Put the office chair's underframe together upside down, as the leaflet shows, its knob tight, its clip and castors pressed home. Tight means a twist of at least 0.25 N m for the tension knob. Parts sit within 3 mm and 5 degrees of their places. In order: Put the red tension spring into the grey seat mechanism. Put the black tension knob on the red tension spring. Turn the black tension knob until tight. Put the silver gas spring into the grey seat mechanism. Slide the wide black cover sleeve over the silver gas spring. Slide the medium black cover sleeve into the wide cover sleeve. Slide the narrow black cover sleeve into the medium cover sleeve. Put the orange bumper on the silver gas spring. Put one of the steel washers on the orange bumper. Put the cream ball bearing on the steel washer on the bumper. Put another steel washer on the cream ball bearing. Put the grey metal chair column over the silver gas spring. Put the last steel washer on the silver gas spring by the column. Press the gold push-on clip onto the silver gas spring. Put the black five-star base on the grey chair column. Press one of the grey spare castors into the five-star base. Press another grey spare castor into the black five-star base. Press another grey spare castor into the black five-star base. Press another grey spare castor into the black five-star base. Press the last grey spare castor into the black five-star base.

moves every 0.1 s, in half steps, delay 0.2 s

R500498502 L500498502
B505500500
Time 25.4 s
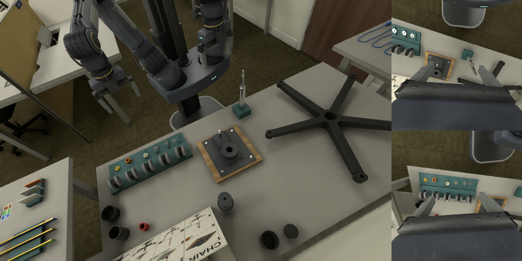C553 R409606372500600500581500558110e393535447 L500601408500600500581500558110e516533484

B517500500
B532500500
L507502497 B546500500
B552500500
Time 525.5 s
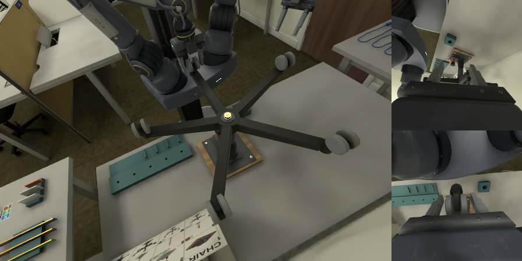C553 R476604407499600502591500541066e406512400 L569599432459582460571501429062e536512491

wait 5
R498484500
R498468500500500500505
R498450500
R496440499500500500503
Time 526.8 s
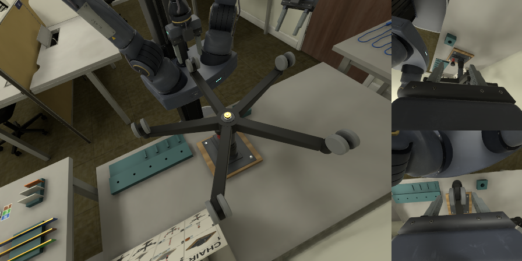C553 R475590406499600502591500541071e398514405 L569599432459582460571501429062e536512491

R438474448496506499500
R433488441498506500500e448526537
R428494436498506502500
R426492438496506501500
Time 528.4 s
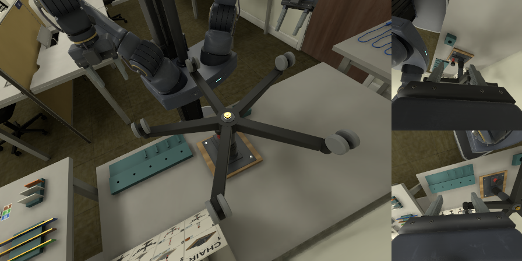C553 R412578365502600495597500525069e371533434 L569599432459582460571501429062e535511490

R438498470498504502500e494506497
R457498480498504502500
R478498488
hold
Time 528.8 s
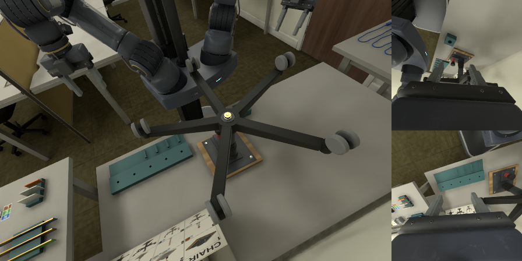C553 R397578359501600494598500521069e370534434 L569599432459582460571501429062e536512491

R500500500
hold
hold
hold
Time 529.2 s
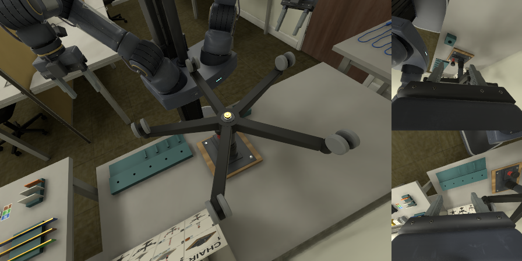C553 R396578358501600493598501520069e370534434 L569599432459582460571501429062e536512491

hold
hold
hold
hold
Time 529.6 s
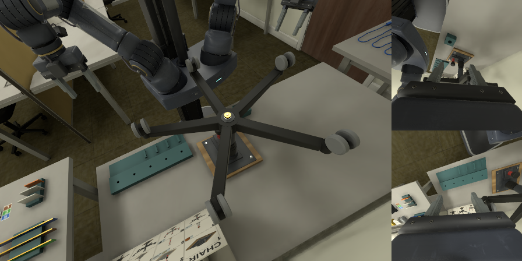C553 R396578358501600493598501520069e370534434 L569599432459582460571501429062e536512491

hold
hold
hold
hold
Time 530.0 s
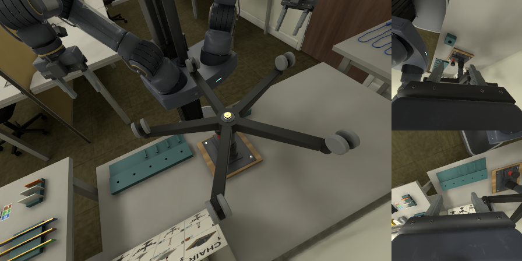C553 R396578358501600493598501520069e370534434 L569599432459582460571501429062e536512491

done
